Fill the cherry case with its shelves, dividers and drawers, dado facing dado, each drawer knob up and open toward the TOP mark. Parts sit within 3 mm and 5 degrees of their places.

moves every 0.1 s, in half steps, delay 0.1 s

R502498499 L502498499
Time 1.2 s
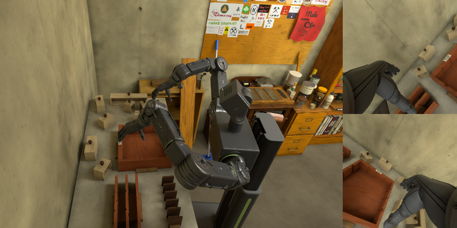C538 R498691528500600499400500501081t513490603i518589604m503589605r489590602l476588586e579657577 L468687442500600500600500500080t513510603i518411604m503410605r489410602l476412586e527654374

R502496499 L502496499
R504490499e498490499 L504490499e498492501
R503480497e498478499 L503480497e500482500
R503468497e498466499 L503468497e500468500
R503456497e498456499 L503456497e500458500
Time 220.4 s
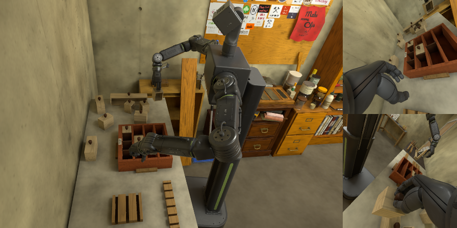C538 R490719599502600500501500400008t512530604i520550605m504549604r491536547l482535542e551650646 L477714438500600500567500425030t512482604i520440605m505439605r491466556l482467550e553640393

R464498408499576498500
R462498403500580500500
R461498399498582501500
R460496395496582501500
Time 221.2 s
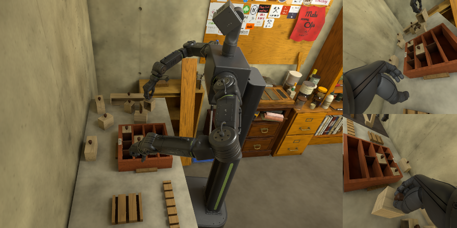C538 R478719569504600498426502433007t512530604i520550605m504549605r491536547l482535542e541660640 L477714438500600500567500425030t512482604i520440605m505439605r491466556l482467550e553640393

R442494363497578503500
R441494359497570503500i498491497
R445494358497562503500e411568345
R447496357499552502500e404526347
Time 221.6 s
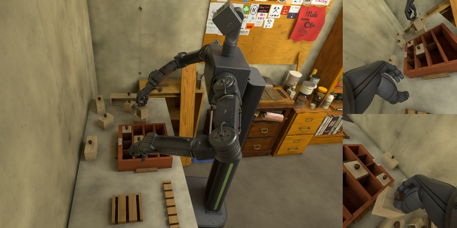C538 R468719546503600495404501471007t512530604i520550605m504549604r491536547l482535542e527676622 L477714438500600500567500425030t512482604i520440605m505439605r491466556l482467550e554640393

R449498359499546502500e399486351
R451496364499540502500e397448358
R452496377499536502500e407432365
R462508401499528502500e429434383
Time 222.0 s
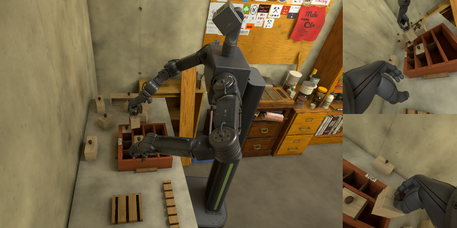C538 R458719523501600493400501499007t512530604i520550605m504549604r491536547l482535542e510677597 L477714438500600500567500426030t512482604i520440605m505439605r491466556l482467550e554640393

R470524428499522502500e455450405
R483534459e475468437
R491536484e489486464
R498526499
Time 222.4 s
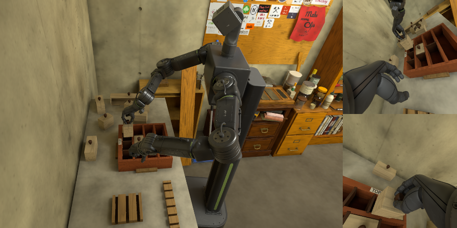C538 R452723508499600493401500513007t512530604i520550605m504549605r491536547l482535542e501668580 L477714437500600500567500425030t512482604i520440605m505439605r491466556l482467550e554640393

hold
hold
R502500501
hold
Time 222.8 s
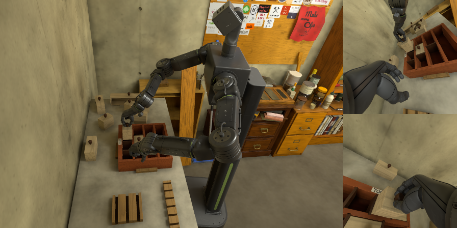C538 R452726507499600492401500514007t512530604i520550605m504549605r491536547l482535542e501667578 L477714438500600500567500425030t512482604i520440605m505439605r491466556l482467550e554640393

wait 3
Rt501513496
hold
R503496503
hold
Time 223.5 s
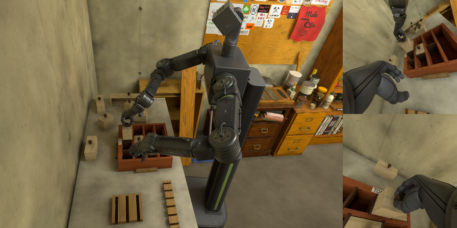C538 R452726507499600492401500514007t512530604i520550605m504549605r491536547l482535542e501667578 L477714438500600500567500425030t512482604i520440605m505439605r491466556l482467550e554640393

hold
hold
R499500502504502499500
R496502501508502500500
R496504501
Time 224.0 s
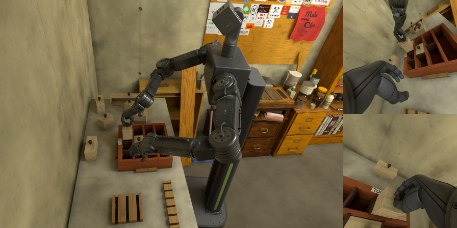C538 R452726508499600493401500514007t512530604i520550605m504549605r491536547l482535542e501667578 L477714438500600500567500425030t512482604i520440605m505439605r491466556l482467550e554640393

R499506502
R501506502
R503506503
R503506503
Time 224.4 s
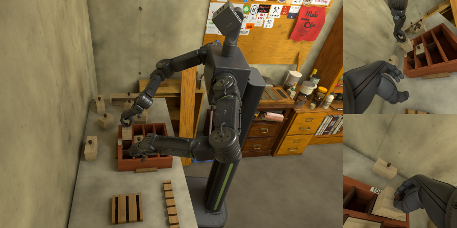C538 R451727507499600496401500515007t512530604i520550605m504549605r491536547l482535542e501667576 L477714438500600500567500425030t512482604i520440605m505439605r491466556l482467550e554640393

hold
R502504501
R502506501
R502506501
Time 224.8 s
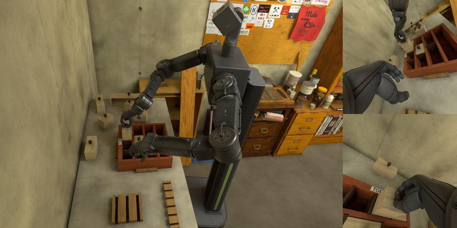C538 R451728508499600496401500515007t512530604i520550605m504549605r491536547l482535542e501668576 L477714438500600500567500425030t512482604i520440605m505439605r491466556l482467550e554640393

R503506503
R503504503
hold
hold
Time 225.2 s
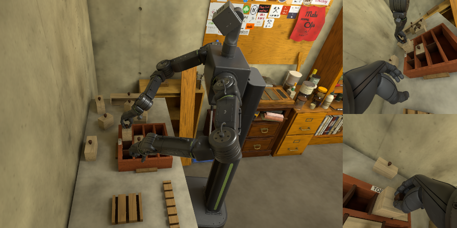C538 R451730508499600496401500515007t512530604i520550605m504549605r491536547l482535542e501669576 L477714438500600500567500425030t512482604i520440605m505439605r491466556l482467550e554640393

hold
R502508501
R502520499499502498500
R502536499
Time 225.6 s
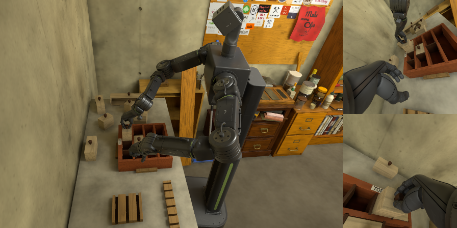C538 R451731507499600496401500515007t512530604i520550605m504549605r491536547l482535542e501669575 L477714438500600500567500425030t512482604i520440605m505439605r491466556l482467550e554640393

R502548501
R502554501
R502556501
R502550501e510516478
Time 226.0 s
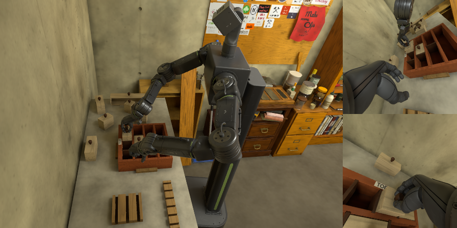C538 R451739507500600496401501516007t512530604i520550605m504549605r491536547l482535542e503672573 L477714438500600500567500425030t512482604i520440605m505439605r491466556l482467550e554640393

R502546501t501510497i499493498m500496498
R503534503t500503499i500497499m500499499
R503524503t500499500i500501500m500501500
R503512503t500499500i500502500m500501500
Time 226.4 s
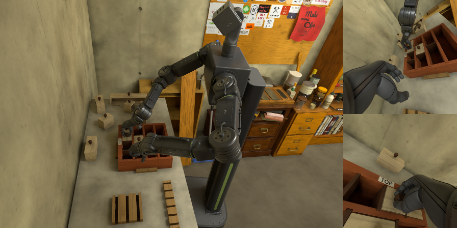C538 R451746507500600496401501516009t512529604i520550605m504549605r491536547l482535542e505675570 L477714438500600500567500425030t512482604i520440605m505439605r491466556l482467550e554640393

Rt500498500i499502500m500502500
Rt500497500i500503500m500503500
Rt500493500i500506500m500507500r500499501l500500501
Rt501486500i500513500m501514500l501498502
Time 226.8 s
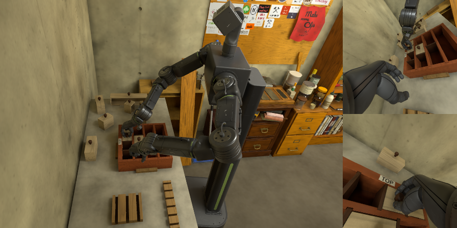C538 R451747507500600496401501516012t512528604i520552605m504551604r491536547l482535542e505676570 L477714438500600500567500425030t512482604i520440605m505439605r491466556l482467550e554640393

Rt501484500i500514500m501515500r500500504l500499503
Rt501486500i500513500m502513500r500499503l501498505
Rt501492500i500509500m502508501r500499506
R502490501t500501501l500500503
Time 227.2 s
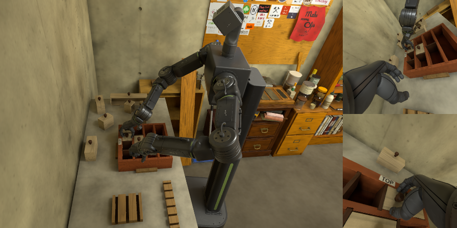C538 R451747507500600496401500516042t513512604i520566604m505566604r491535550l482533547e505676570 L477714438500600500567500425030t512482604i520440605m505439605r491466556l482467550e554640393

R501470502t500505501i500503501m501503502r500501503l500500502
R501446502i500496501m500500502r500500502
R503426503i500493500m499495500
R504424505m499494500l501500501
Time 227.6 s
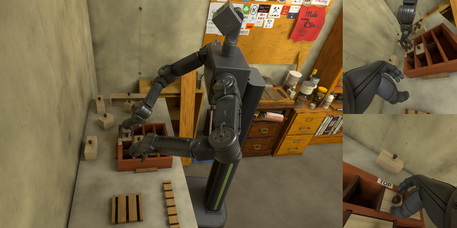C538 R451742507500600496401500516040t513515605i520568605m506568606r491534555l482533549e504674571 L477714438500600500567500425030t512482604i520440605m505439605r491466556l482467550e554640393

R503434503e481468514
R501454504
hold
hold
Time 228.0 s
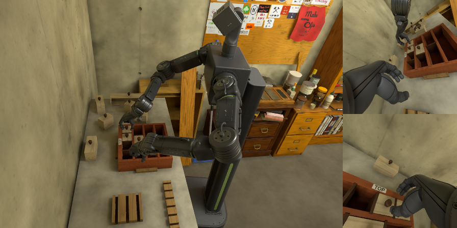C538 R451732508500600496401500516035t513516605i520563605m506563606r491534555l482533550e502670575 L477714438500600500567500425030t512482604i520440605m505439605r491466556l482467550e554640393

hold
hold
B501501501
B506507507
B515517518
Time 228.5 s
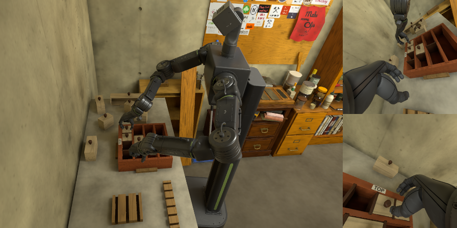C538 R451731507500600496401501515035t513516605i520563605m506563606r491534555l482533550e501669575 L477714438500600500567500426030t512482604i520440605m505439605r491466556l482467550e554640393

B525529530
B533539539
B536543543
B535542542
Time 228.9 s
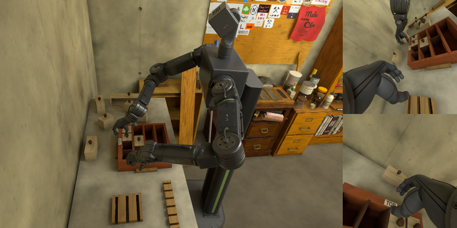C538 R443731488500600495400500508035t513516605i520563605m506563606r491534555l482533550e488669557 L475713420500600499572500431030t512482604i520440605m505439605r491466556l482467550e554641380

B530536536
R512492511 B522525525
B511512513
hold
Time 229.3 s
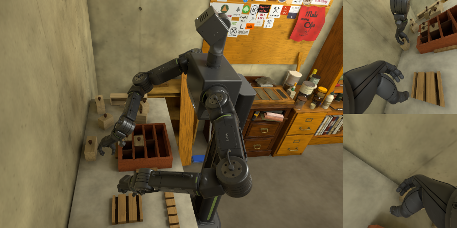C538 R434732455501600497400501498035t513516605i520563605m506563606r491534555l482533550e472669533 L472715391500600500579500439030t512482604i520440605m505439605r491466556l482467550e557640362

hold
hold
hold
hold
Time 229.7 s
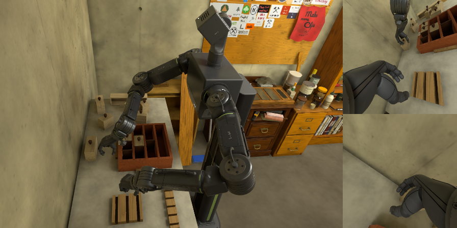C538 R435731457501600495400500497035t513516605i520563605m506563606r491534555l482533550e471669532 L474713393500600499579500439030t512482604i520440605m505439605r491466556l482467550e557640362

hold
hold
hold
hold
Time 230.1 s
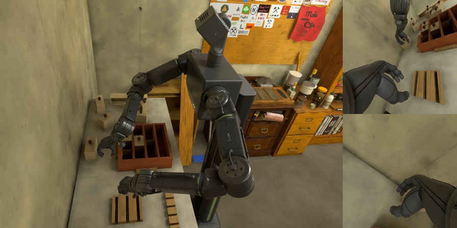C538 R434732455501600496400501497035t513516605i520563605m506563606r491534555l482533550e471669531 L473714391500600500579500439030t512482604i520440605m505439605r491466556l482467550e557640362

hold
hold
R494500527 L503500530500504500500
R485500561500498500500 L506498563500508500500
